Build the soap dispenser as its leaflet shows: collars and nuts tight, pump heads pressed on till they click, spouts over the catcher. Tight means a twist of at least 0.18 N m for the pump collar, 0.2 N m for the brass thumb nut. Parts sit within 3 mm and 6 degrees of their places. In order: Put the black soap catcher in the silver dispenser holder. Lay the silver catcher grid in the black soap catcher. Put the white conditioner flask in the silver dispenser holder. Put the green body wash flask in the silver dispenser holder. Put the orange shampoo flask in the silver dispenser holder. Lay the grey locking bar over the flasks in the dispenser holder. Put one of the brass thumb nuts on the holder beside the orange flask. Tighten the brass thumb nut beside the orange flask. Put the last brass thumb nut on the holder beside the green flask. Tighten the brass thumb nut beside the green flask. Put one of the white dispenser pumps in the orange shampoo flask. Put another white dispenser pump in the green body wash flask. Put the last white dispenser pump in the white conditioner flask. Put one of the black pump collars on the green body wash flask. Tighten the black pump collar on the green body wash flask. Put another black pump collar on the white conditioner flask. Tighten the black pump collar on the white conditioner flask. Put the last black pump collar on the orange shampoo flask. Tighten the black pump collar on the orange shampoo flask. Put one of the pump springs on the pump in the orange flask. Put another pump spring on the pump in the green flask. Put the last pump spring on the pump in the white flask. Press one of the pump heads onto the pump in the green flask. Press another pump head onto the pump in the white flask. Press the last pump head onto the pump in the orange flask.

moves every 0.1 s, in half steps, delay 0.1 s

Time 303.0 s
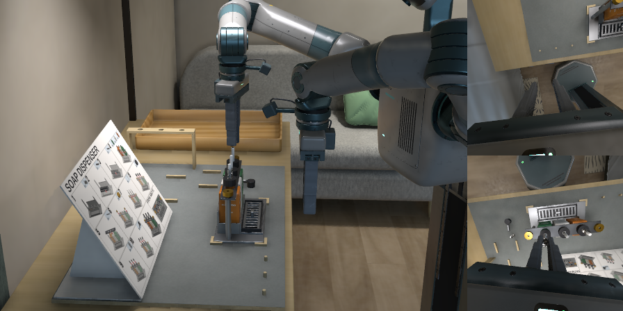C522 R495655663500600500468500405013e504582747 L534652562500600501507499600040e583559496

R502508502
R502510502
hold
hold
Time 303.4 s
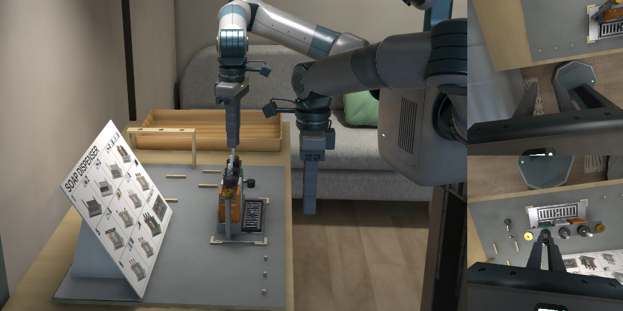C522 R495657663500600500468500405013e503583748 L534652562500600501507499600040e583559496

hold
hold
R502518500
R502536500
R502546500
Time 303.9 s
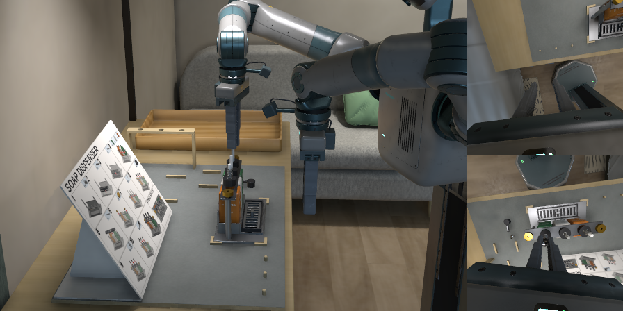C522 R495658663500600500468500405013e503585747 L534652562500600501507499600040e583559496

R502540500
R502528500
R502516500
hold
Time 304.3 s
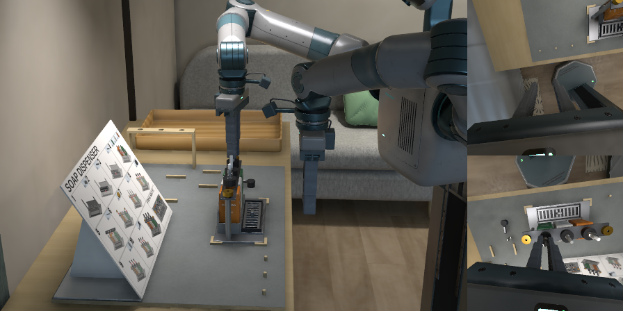C522 R495664663500600500468500405013e502587747 L534652562500600501507499600040e583559496

R502502500
hold
hold
hold
R502498500500500500514
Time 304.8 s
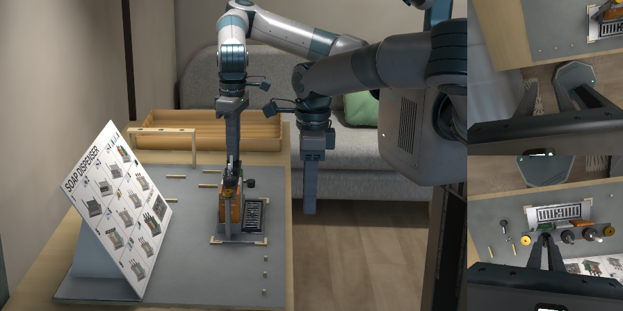C522 R495666663500600500468500405013e502588747 L534652562500600501507499600040e583559496

R502498500500500500512
hold
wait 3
R502488500
R502470500e504482500
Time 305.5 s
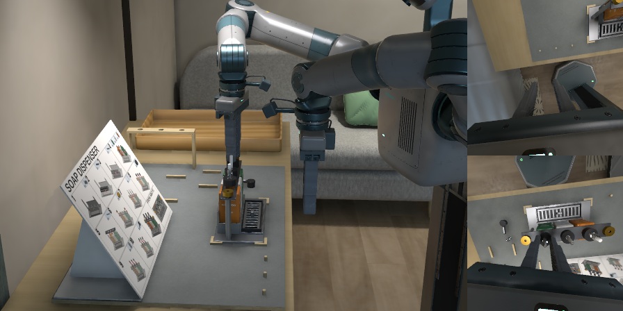C522 R495666663500600500468500405025e502588747 L534652562500600501507499600040e583559496

R502444500e510466501
R502422500
R501422510
R498442528
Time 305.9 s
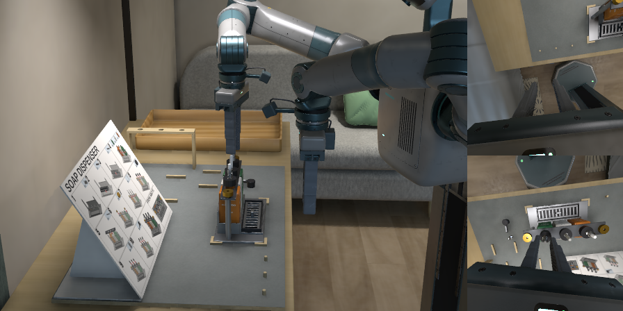C522 R494659663500600500468500405025e503584747 L534652562500600501507499600040e583559496

R496478556500502500504
R490512585
R489540603
R488556611
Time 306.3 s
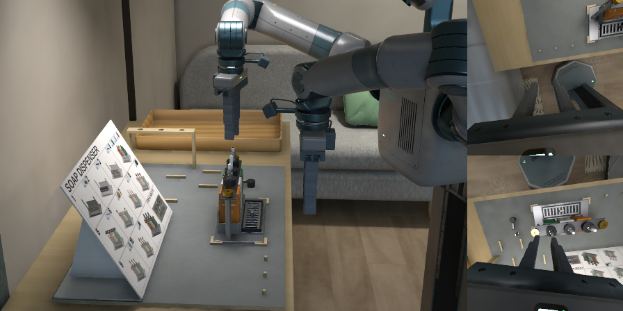C522 R493653670500600500468500405029e508583754 L534652562500600501507499600040e583559496

R488566611e560560586
R488572611e564558580
R489576605e563558572 L502500500
R491580599500500500503e561558562
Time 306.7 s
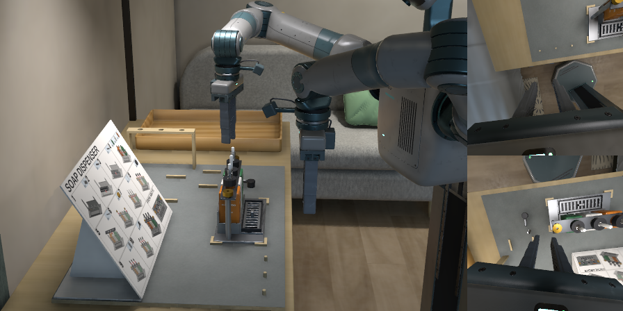C522 R491663688500600500467500406029e518593769 L534652562500600501507499600040e583559496

R492582579e550548549
R496582552500500502497
R498576528
R501566510
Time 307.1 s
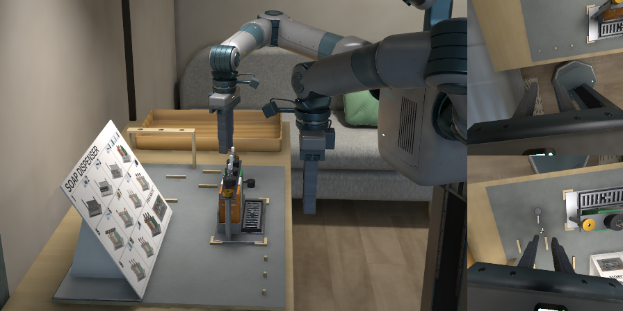C522 R489676702500600499467499406029e527602779 L534652562500600501507499600040e582559496

R502548502
R504528500
hold
hold
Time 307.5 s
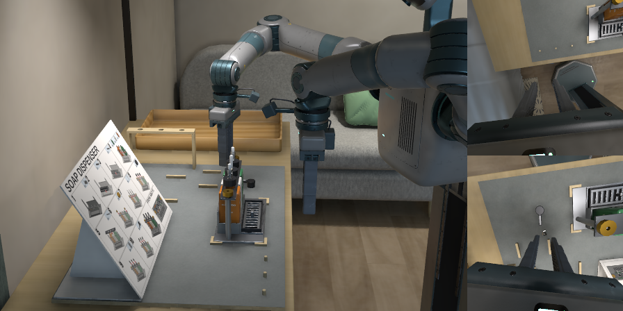C522 R489686704500600500467500405028e527605779 L534652562500600501507499600040e582559496

R502498500
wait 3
R502498498
R502496498
hold
hold
R502498498
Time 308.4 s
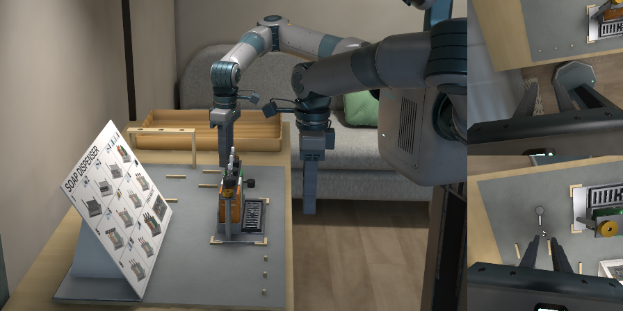C522 R489686704500600500467499406028e527605779 L534652562500600501507499600040e582559496

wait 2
R504518500
R506538502502498500500
R506562502
R504574502
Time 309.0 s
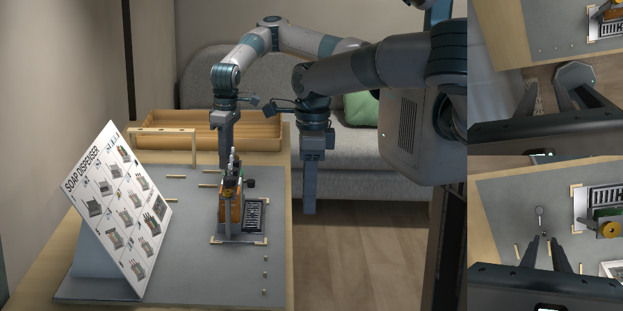C522 R489690704500600500468500405028e526607778 L534652562500600501507499600040e582559496

R502570500500500500500
R502558500e487510491
R502534498e489502493
Re491500493
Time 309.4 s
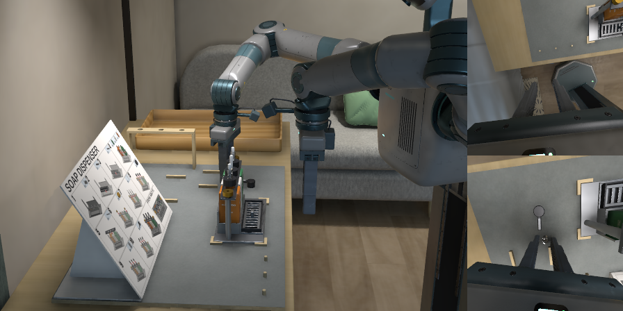C522 R489700704500600500468500405028e525609777 L534652562500600501507499600040e582559496

hold
hold
R502498500
R502498500500500500481
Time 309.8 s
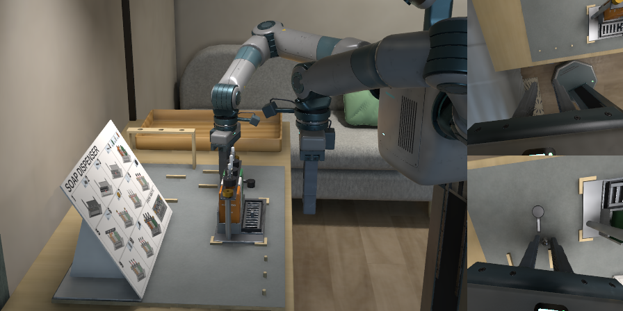C522 R489702704500600500468500405028e524609777 L534652562500600501507499600040e582558496

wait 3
R502498500500500500496
hold
hold
R502474500
